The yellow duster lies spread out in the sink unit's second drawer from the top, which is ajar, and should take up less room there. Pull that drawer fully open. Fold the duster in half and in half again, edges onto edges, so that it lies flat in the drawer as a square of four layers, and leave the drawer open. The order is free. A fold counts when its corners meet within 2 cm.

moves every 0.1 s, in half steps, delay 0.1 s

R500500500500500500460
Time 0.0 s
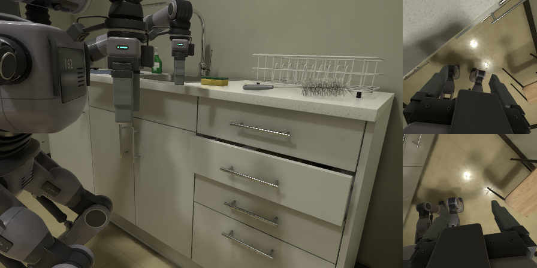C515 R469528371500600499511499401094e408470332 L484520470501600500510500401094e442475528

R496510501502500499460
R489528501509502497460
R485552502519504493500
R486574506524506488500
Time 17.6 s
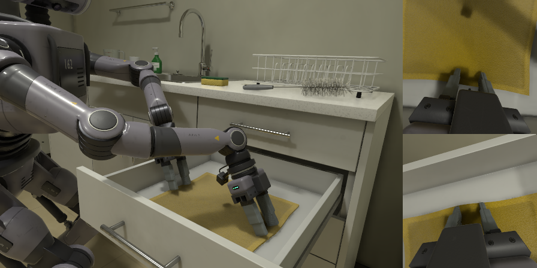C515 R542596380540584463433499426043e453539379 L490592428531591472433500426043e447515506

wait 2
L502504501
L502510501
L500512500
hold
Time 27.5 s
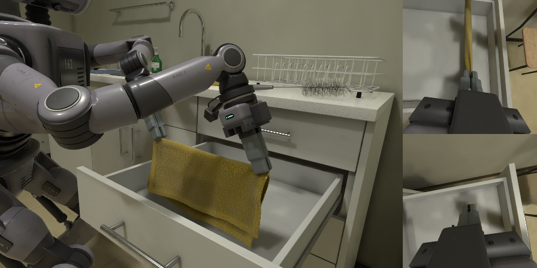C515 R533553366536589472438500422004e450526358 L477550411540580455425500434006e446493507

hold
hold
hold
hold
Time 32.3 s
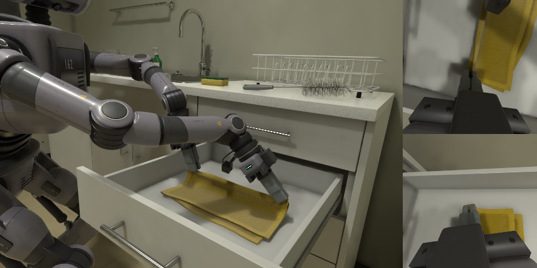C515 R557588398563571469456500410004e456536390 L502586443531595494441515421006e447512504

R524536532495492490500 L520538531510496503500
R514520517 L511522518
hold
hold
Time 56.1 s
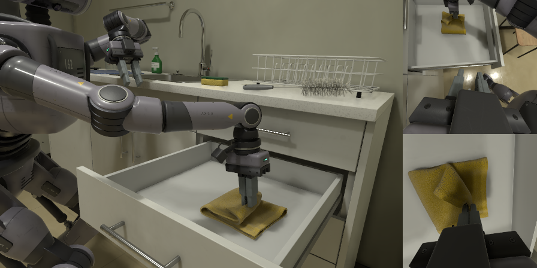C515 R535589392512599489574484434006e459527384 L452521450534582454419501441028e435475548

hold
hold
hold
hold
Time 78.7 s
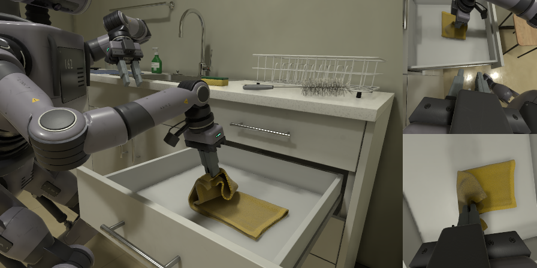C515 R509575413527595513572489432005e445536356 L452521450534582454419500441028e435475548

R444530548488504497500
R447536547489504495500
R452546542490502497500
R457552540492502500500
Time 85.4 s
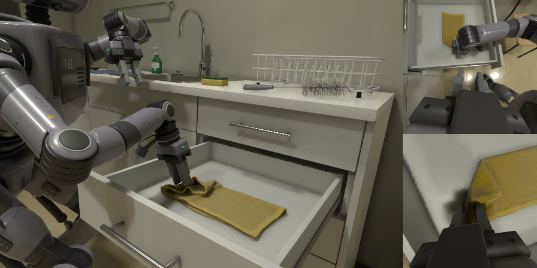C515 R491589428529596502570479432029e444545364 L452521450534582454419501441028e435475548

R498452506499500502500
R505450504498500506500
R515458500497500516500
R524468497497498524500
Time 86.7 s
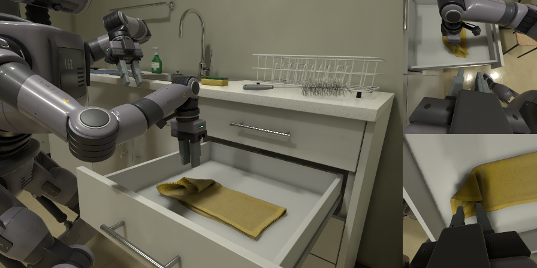C515 R497576428509600500574493433029e452537372 L452521450534582454419501441028e435475548

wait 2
R506508481510506501471
R515518463521510500500
R522526448529512500500
R525528445533514501500
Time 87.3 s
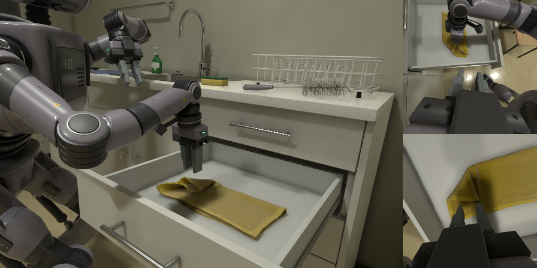C515 R499579422510599512570502429027e447540364 L452521450534582454419500441028e435475548

R525530443534516504500
R521530450532514503500
R513538469525510499500
R506546485520508497500
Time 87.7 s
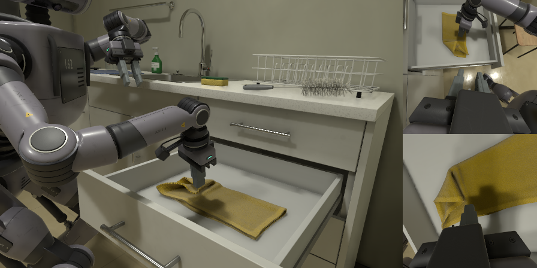C515 R504588411512593535562520424000e439543354 L452521450534582454419501441028e435475548

R500542506515506498500
R498530520511504497500
R498516535
R499506539e511504518
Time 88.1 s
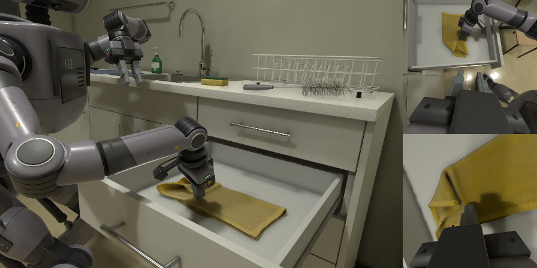C515 R503593415514590540560525424000e436548355 L452521450534582454419501441028e435475548

R500498542e515500519
R498496541
R498496543
R498492543
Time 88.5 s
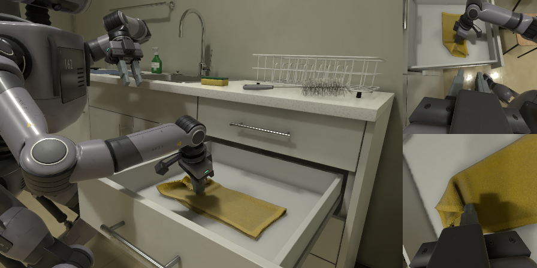C515 R503593425514591540560524424000e439548360 L452521450534582454419501441028e435475548

R498490543
R498488543
R498486543
R497484545
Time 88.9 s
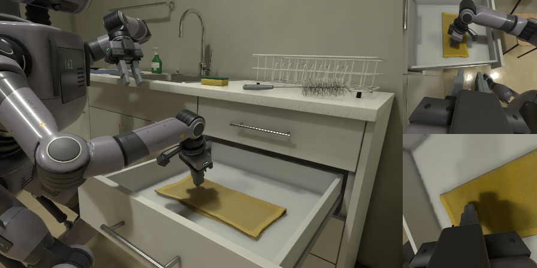C515 R503590433514591540560525424000e442548365 L452521450534582454419501441028e435475548

R499482546498500499500
R497478545496500501500
R498474543496502501500
R499470539493502502500
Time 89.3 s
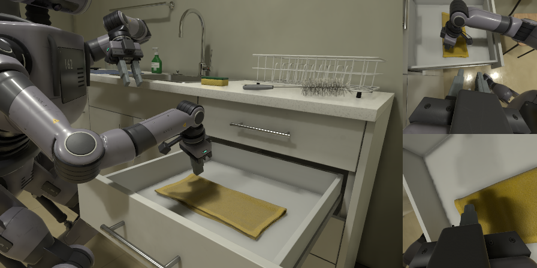C515 R503586443514591538560523423000e446547372 L452521450534582454419501441028e435475548

R498464522486498504500
R494460500480492505500
R492460477474488505500
R492464458469484507500
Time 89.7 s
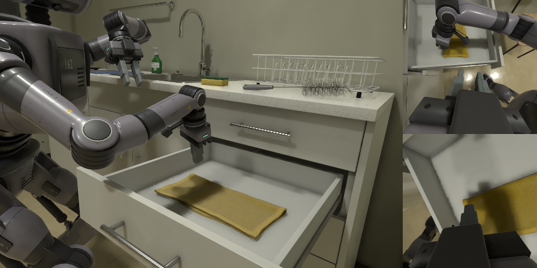C515 R502577443508597523564513424000e452541377 L452521450534582454419501441028e435475548

R486482442466482509500
R482502432469480507500
R483516437476482505500
R487516452482488505500
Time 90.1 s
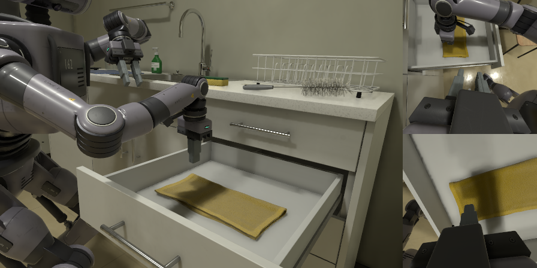C515 R498576431502600505573502431000e453536375 L452521450534582454419501441028e435475548

R493510475489494503500
R498504491
hold
hold
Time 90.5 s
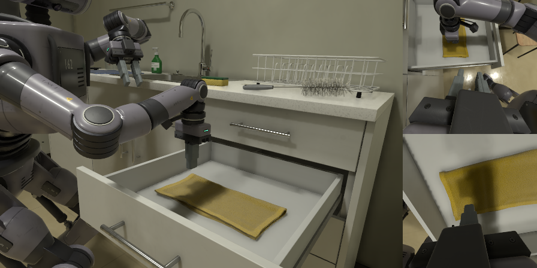C515 R498578427500600500574500433000e453536374 L452521450534582454419501441028e435475548

R519496487502500499528 L514516489502496501497
R540492472 L529536479506492502500e517502463
R558488459503500497500 L544554465507488504500e525506445
R565486455505500497500 L554564459509484505500
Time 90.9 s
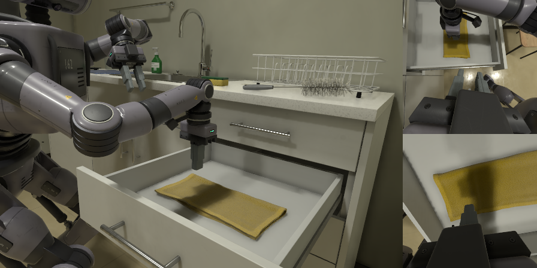C515 R505576422502600502574500433027e454534373 L457527446535584459423501437028e438475541

R571486450505500497500 L559572457510482503500
R571486450506500495500 L561574455510480503500
R569486451504498495500 L559574455510480503500
R564488454503498497500 L559574455512482503500
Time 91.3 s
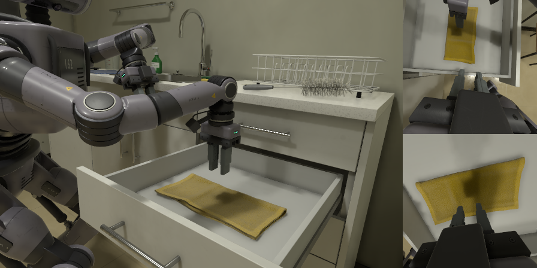C515 R519574411504600505575501434028e456528373 L470543436538588470432504427025e445482524

R549490467503500497500 L554582459509482505500
R531494480 L548586466507484504500e508548429
R515496490 L537594473501492504500e506552450
L527598479496500505500
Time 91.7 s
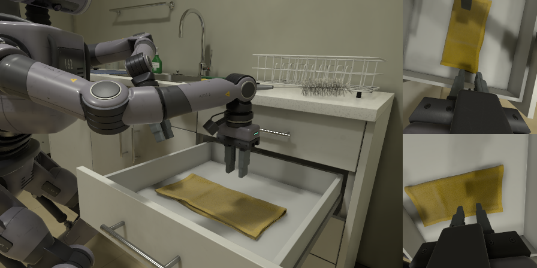C515 R527572406505600507575501434028e458524376 L480562429537591479440506420025e447493509

R500500500 L516596488493504504500
L511586491493504504500
L507560496495502503500
L502536499
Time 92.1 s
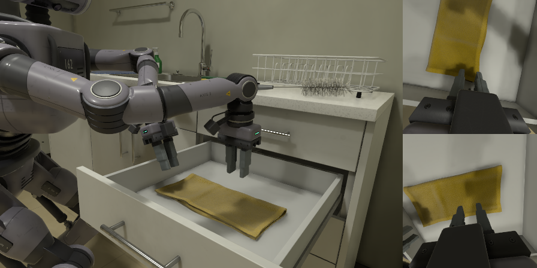C515 R527572406505600507575500434028e458524376 L483579426533591474438501422025e448505507

L500516500
L500504500499500502500
hold
L500500500
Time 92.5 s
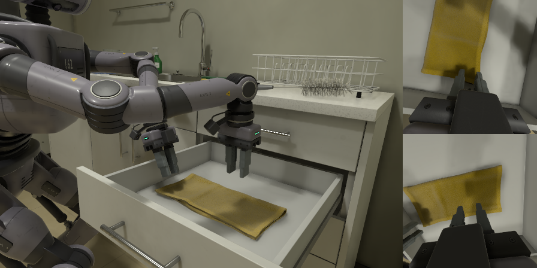C515 R527572406505600507575500434028e458524376 L483581426533591474438500422025e448507507

L500504500
L500518500
L502536501
L502540501e497520495
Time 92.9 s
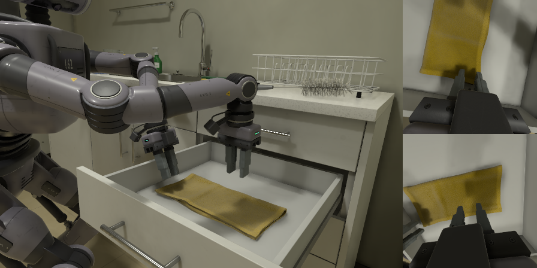C515 R527572406505600507575500434028e458524376 L483585426533591474438500422025e447510507

L502536501e497518495
L501524498e497512495
L502518501e498508493
L502514501
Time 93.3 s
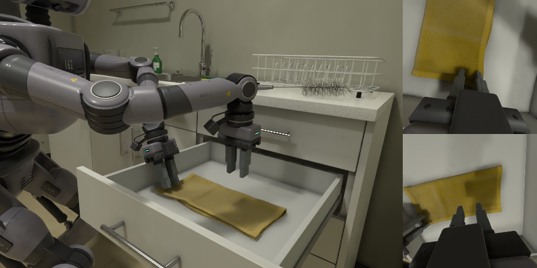C515 R527572406505600507575500434028e458524376 L483591426533591474438500422025e447513505

L500514500
hold
hold
hold
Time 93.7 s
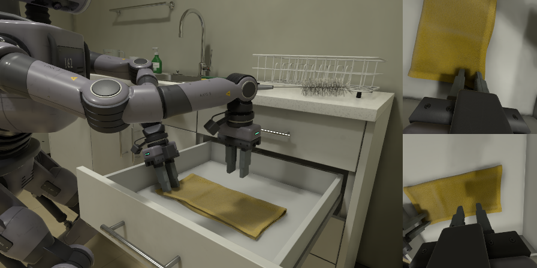C515 R527572406505600507575500434028e458524376 L483592426533591474438500422025e447513505

hold
L500502500498500499490
L500502500498500499490
L500502500500500500490
L500502500500500500491
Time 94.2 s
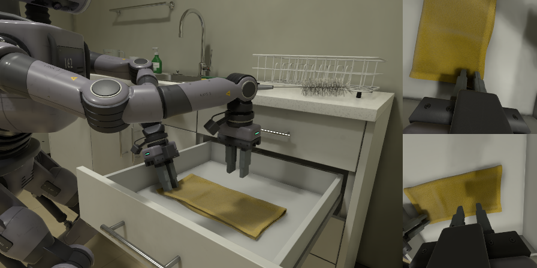C515 R527572406505600507575500434028e458524376 L483593426533590473437500422015e447514505

L500502500500500500492
L500502500500500500492
L500500500500500500492
hold
L500502500500500500495
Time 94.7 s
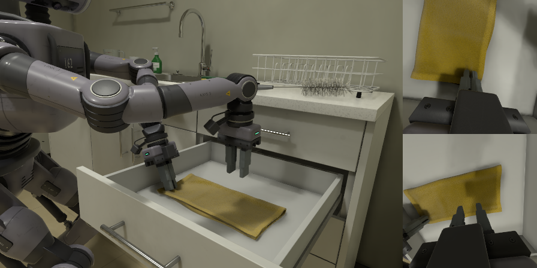C515 R527572406505600507575500434028e458524376 L483592426533590473437500422005e447513505

hold
hold
hold
hold
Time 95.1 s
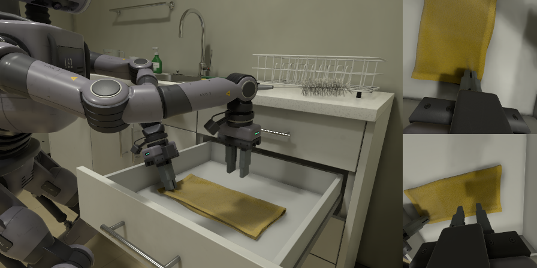C515 R527572406505600507575500434028e458524376 L483593426533590473437500422003e447514505

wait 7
L504490501
L511470505
L519452508
L524446509
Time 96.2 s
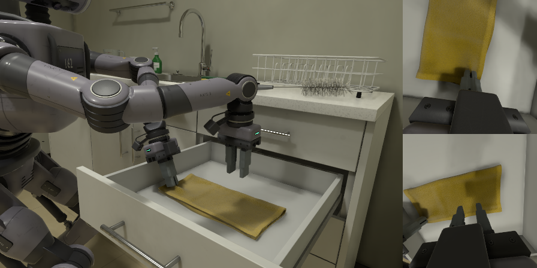C515 R527572406505600507575500434028e458524376 L485587427533590473437500422003e447511507

L529450515
L536456521
L537462523
L534470520
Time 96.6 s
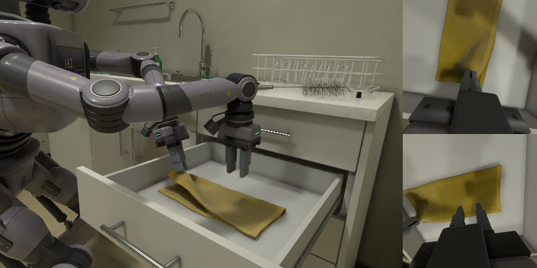C515 R527572406505600507575500434028e458524376 L492577431533590473437500422003e448507511

L523480515
L510492507
Le500492500
L500500500
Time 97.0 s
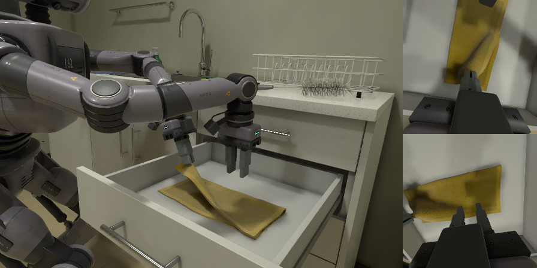C515 R527572406505600507575500434028e458524376 L495575433533590473437500422003e448505512

hold
hold
hold
L517486507
L536472513500502500500
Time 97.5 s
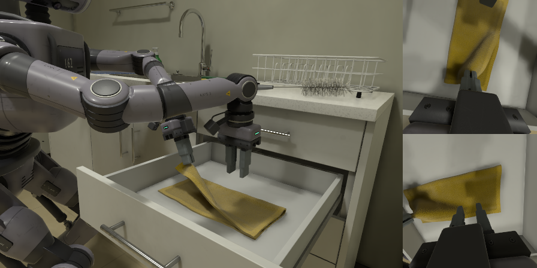C515 R527572406505600507575500434028e458524376 L495575433533590473437500422003e448505512

L551468519
L553476520
L549482519
L540490514
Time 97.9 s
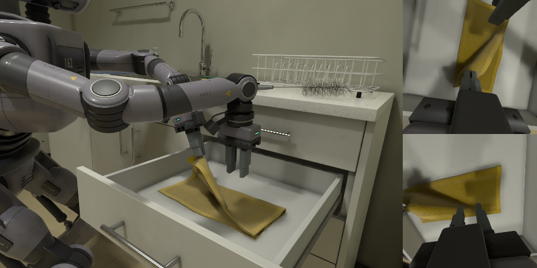C515 R527572406505600507575500434028e458524376 L506569437533591473437500422003e448505511

L525496507
hold
hold
hold
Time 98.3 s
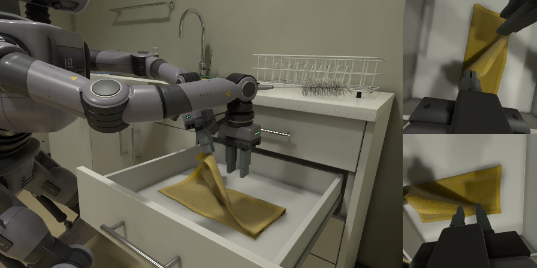C515 R527572406505600507575500434028e458524376 L510568438533590473437500422003e448506510

hold
L484510499
L468520497502498501500
L460526493e503496511
L458526488e500494506
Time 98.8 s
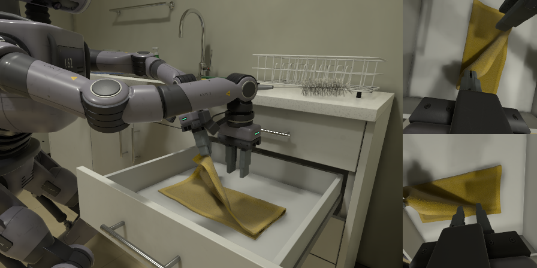C515 R527572406505600507575500434028e458524376 L505571437533591474437501422003e448506512

L458526486e501498504
L461524482e501502498
L462526480e500502492
L464528479e500504487
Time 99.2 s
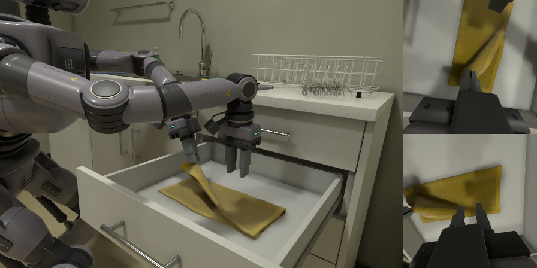C515 R527572406505600507575500434028e458524376 L497576435533591474437500422003e448506511

Re499502502 L467528478e498510487
L468532480
L473538486
L479544492
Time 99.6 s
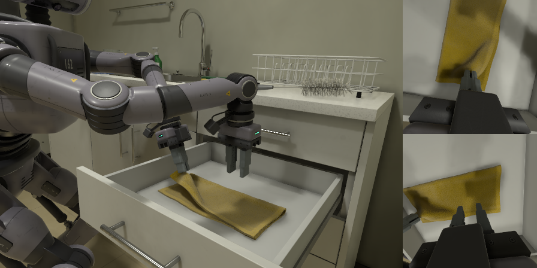C515 R527572406505600507575500434028e458525377 L489584430533591474437500422003e448509509

L490542499
L496538505
L500524506
hold
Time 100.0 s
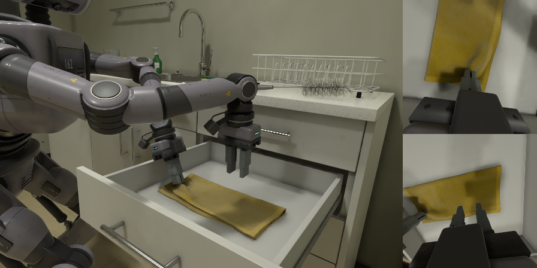C515 R527572406505600507575500434028e458525377 L488591430533591474437500422003e447513508

hold
hold
L500500500500498500523
hold
L500500500500500500500
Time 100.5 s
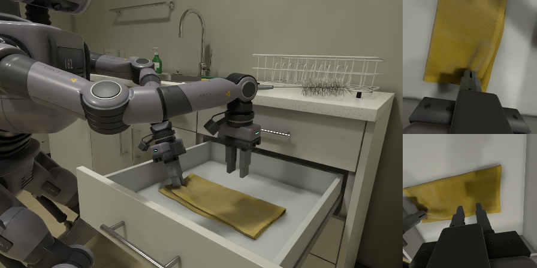C515 R527572406505600507575500434028e458525377 L488591430533591474438500422003e447513508

hold
hold
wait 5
L500494500
L499476498
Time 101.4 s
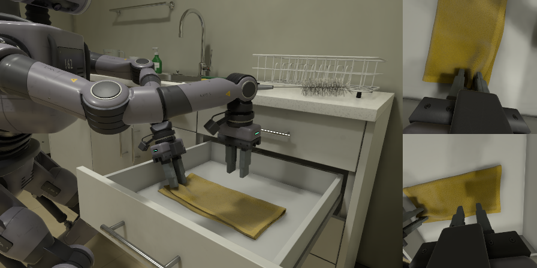C515 R527572406505600507575500434028e458525377 L488591430533591474438500422026e447513508

L499458496e503472503
Re500492494 L500448492e501464498
L500448487
L500454485
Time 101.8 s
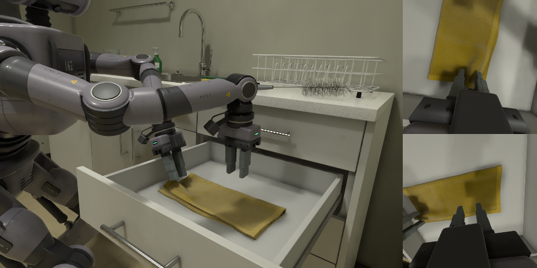C515 R527572406505600506575500434028e458523376 L488582429533591474438500422026e448507508

L501472490
L502484492
hold
L500500500
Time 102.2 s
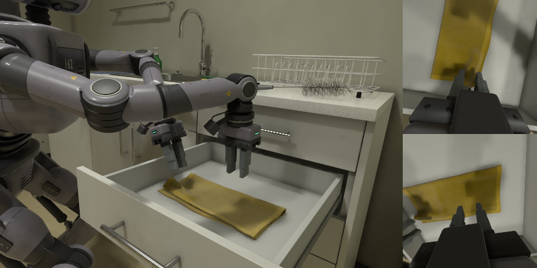C515 R527572406505600507575500434028e458524376 L488577427533591474438500422026e448505507

hold
L502504507
L512514524506498495500
L519526543509496492500
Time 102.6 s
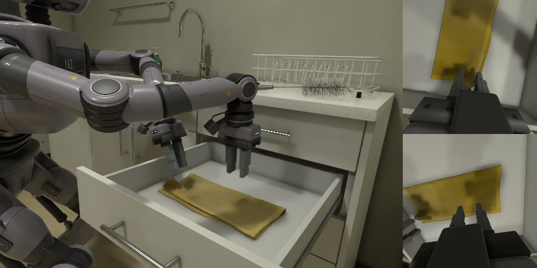C515 R527572406505600507575500434028e458523376 L489578429534591475438502421026e448505508

L523532550511494491500
L520536545510494493500
L510542530508494494500e499514502
L500542513e499512489
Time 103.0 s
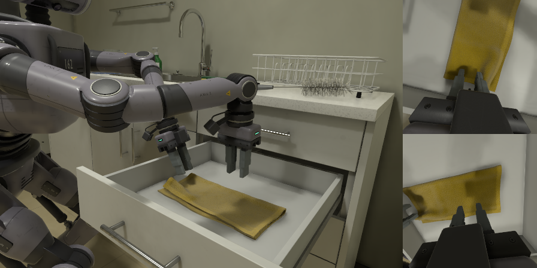C515 R527572406505600507575500434028e458524376 L493586439540590483442511419026e448508511

L488534497502498499500e498516487
L485522487e497510480
L480512482e497504480
L481502478e497498482
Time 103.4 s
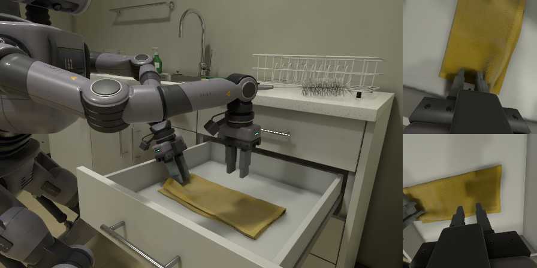C515 R527572406505600507575501434028e458523376 L490591436541590485443512419026e448509507

L478502477e497506482
L478502477e497514489
L480498477e497520495
L481494478e498516493
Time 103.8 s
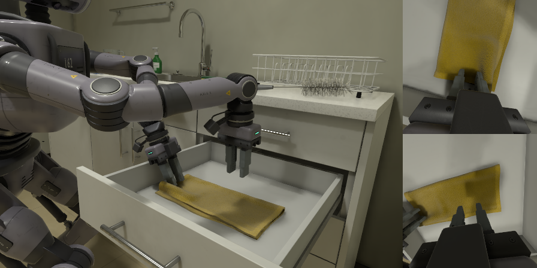C515 R527572406505600507575500434028e458524376 L485591431541590484443512419026e447512505

L484482477e498500485
L490470476498502499500e498484491
L501458482494504505500
L510452486490506507500
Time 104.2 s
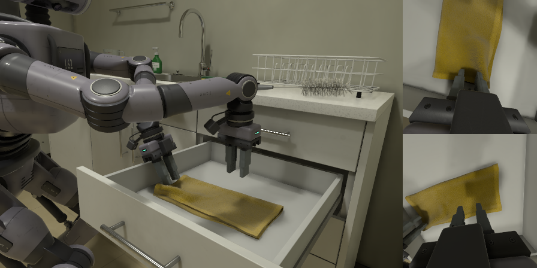C515 R527572406505600507575500434028e458523376 L483585427540590482441510420026e447510503

L517448491486508511500
L515458492486508511500
L509476497
L502492499498502501500
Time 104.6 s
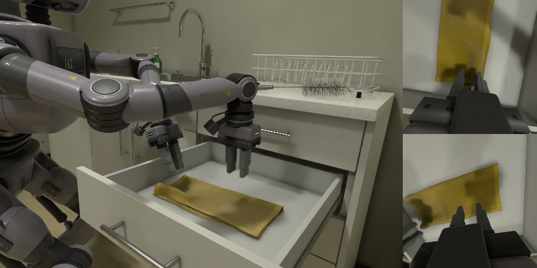C515 R527572406505600507575500434028e458523376 L486577425533591473438500422026e448508507

hold
hold
L508522517506496508500
L515542534511494514500
L515554540512492516500
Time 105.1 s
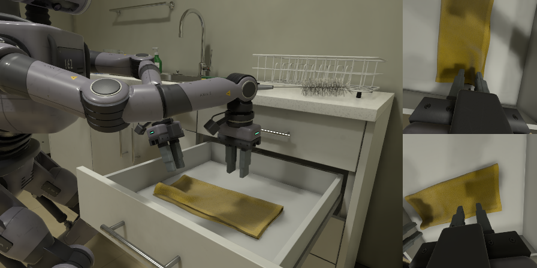C515 R527572406505600507575500434028e458523376 L487580428530592476439500421026e447511507

L513554535511494514500
L507546519506496508500e495520488
L502536507
L500526500
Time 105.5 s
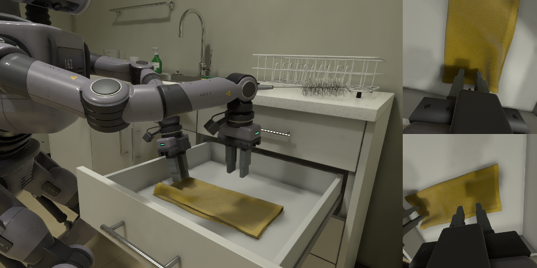C515 R527572406505600507575500434028e458523376 L490590433523596483442500419026e446516505

L499520502
L502510501
hold
hold
